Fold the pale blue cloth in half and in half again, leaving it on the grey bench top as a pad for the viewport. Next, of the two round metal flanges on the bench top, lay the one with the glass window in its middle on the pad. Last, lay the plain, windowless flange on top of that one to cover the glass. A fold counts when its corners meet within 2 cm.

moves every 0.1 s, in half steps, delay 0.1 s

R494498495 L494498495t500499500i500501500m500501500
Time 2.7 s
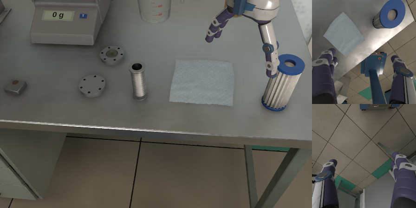C550 R611619276500600500437500578126t500425646i512574647m488574647e555513231 L540598364500600500563500422126t500575645i512426647m488426647e480501315

L490500503500510500500t500488500i500512500m500512500
R498498499 L482510510502524499500i500512500m500512500
L475520514502534499500t500489500i500511500m500511500
L472524513502536499500t500493499i500511499m500511499
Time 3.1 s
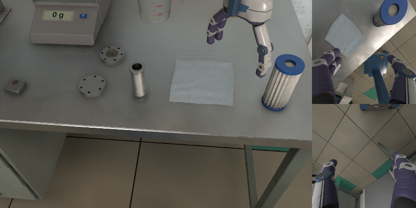C550 R611619277500600500437500578126t500425646i512574647m488574647e555513231 L538599365500600501554501416110t500564646i512437647m488437647e479501316

L474526510502536501500t500494500i500511500m500511500
L476528509502536501500t500494500i500511500m500511500
L476530509502536499500t500494500i500512500m500512500
L476532509502534499500t500493500i500512500m500512500
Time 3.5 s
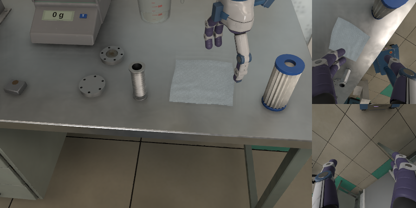C550 R611619277500600500437500578126t500425646i512574647m488574647e555513231 L534605368500600502529502404090t500557646i512450647m488450647e478502319

L476532511502536499500t500492500i500512500m500512500
L474532512502536501500t500491500i500512500m500512500
L469530514502536501500t500491500i500512500m500512500
L463530517502536499500t500491500i500512500m500512500
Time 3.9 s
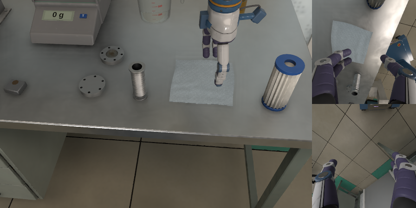C550 R611619277500600500437500578126t500425646i512574647m488574647e555513231 L529613371500600503503503400066t500547646i512464647m488464647e476505322

L467524516502528499500t500491500i500511500m500511500
L481510508t500489500i500505500m500505500
Lt500488500i500504500m500504500
Lt500488500
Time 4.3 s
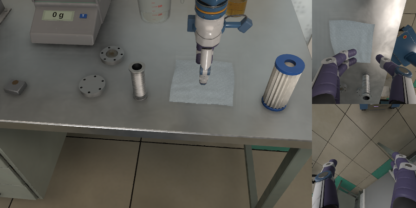C550 R611619277500600500437500578126t500425646i512574647m488574647e555513231 L525617375501600503487503401044t500535646i512475647m488475647e474507326

Lt500497499i500505499m500505499
L495496497500500500500t500488496i500512497m500512497
L495506497t500495499i500503499m500503499
L496540499t500488497i500506498m500506498
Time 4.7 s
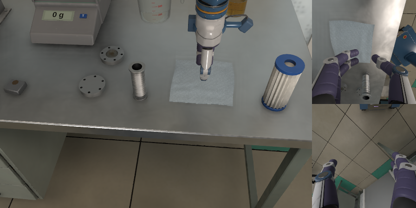C550 R611619277500600500437500578126t500425646i512574647m488574647e555513231 L525617374501600503487503401025t500524644i512482645m488482645e474507326

L498572499t500502502i500494502m500494502
L498582499
L496572499
L495546497
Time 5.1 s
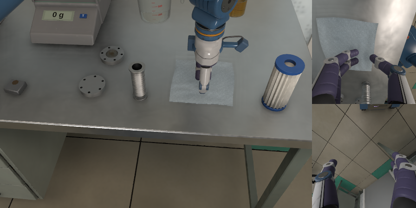C550 R611619277500600500437500578126t500425646i512574647m488574647e555513231 L525632375500600502487503401027t500523645i512479647m488479647e477516328

L494524495i500499500m500499500
L494514495
L495510497
L496506499
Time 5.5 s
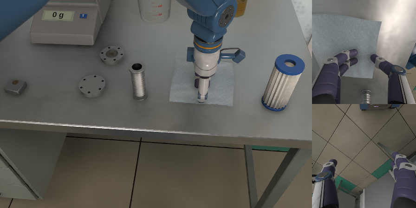C550 R611619277500600500437500578126t500425646i512574647m488574647e555513231 L525637374501600503487503401029t500524645i512477647m488477647e479522329

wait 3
L494502500
hold
Lt500501501
hold
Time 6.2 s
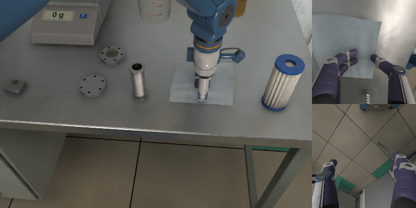C550 R611619277500600500437500578126t500425646i512574647m488574647e555513231 L525637375501600503487503401030t500524645i512477647m488477647e479522329

hold
Lt500496500i500505500m500505500
Lt500495500
Li500505500m500505500
Lt500496500i500506500m500506500
L495502497t500496501i500505500m500505500
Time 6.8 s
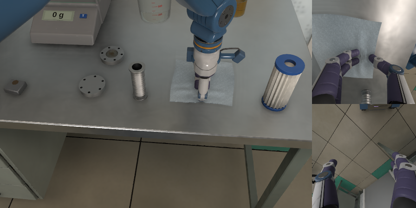C550 R611619277500600500437500578126t500425646i512574647m488574647e555513231 L525637375501600503487503401020t500519645i512482647m488482647e479522329

Li500506500m500506500
Lt500496501i500506500m500506500
Lt500496500i500506500m500506500
Lt500495500i500506500m500506500
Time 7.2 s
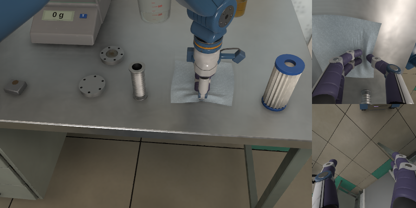C550 R611619276500600500437500578126t500425646i512574647m488574647e555513231 L525637374501600503487503401008t500514645i512489647m488489647e479522329

Lt500496500i500506499m500506499
Lt500496501i500506500m500506500
Lt500496501i500505500m500505500
Lt500496501i500505500m500505500
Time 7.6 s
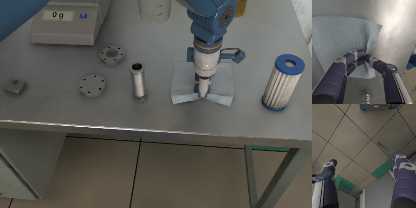C550 R611619277500600500437500578126t500425646i512574647m488574647e555513231 L526637374501600503487503401000t500508645i512494647m488495647e479522329

Lt500499499i500503499m500502499
Lt500494497i500506497m500506497
Lt500492497i500508497m500507497
Lt500492497
hold
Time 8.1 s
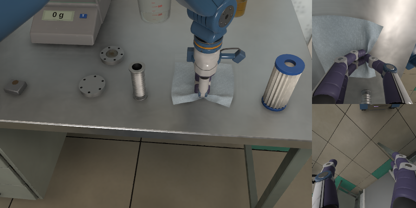C550 R611619277500600500437500578126t500425646i512574647m488574647e555513231 L526637374501600503487503401000t500508646i512496648m488496647e479522329

Li500507497
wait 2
L493484498
L493462498
L496448499
L495446497
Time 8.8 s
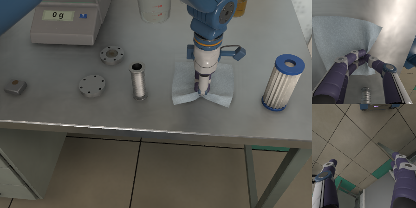C550 R611619277500600500437500578126t500425646i512574647m488574647e555513231 L525634375501600503487503401000t500508646i512496648m488496647e478519328

L494444494
L495444491
L494444487
L493442483
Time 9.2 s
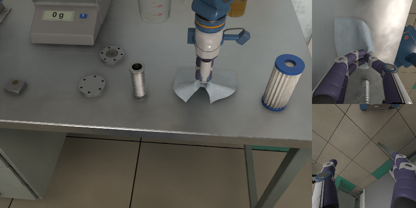C550 R611619277500600500437500578126t500425646i512574647m488574647e555513231 L525623374501600503487503401000t500508646i512496648m488496647e475510327

L495444483494500502500
L495450483486500502500
L494458487478500504500
L493466492474500504500
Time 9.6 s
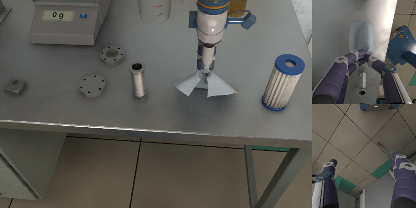C550 R611619277500600500437500578126t500425646i512574647m488574647e555513231 L525612370500600499487499401000t500508646i512496648m488496647e473503324

L494480494480498502500
hold
hold
hold
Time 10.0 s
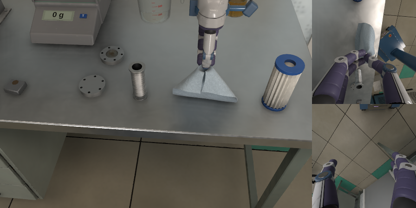C550 R611619277500600500437500578126t500425646i512574647m488574647e555513231 L525607369498599485488485402000t500508646i512496648m488496647e472505326

hold
hold
L494498500
L493498498
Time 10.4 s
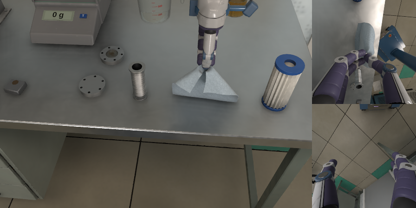C550 R611619277500600500437500578126t500425646i512574647m488574647e555513231 L525607369498599485488485402000t500508646i512496648m488496647e472505326

hold
hold
hold
hold
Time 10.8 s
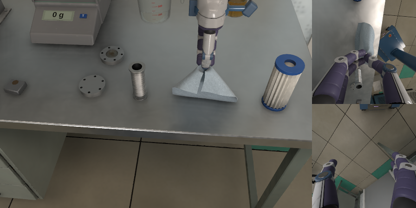C550 R611619277500600500437500578126t500425646i512574647m488574647e555513231 L524607369498599485488485402000t500508646i512496648m488496647e472505326

hold
hold
hold
hold
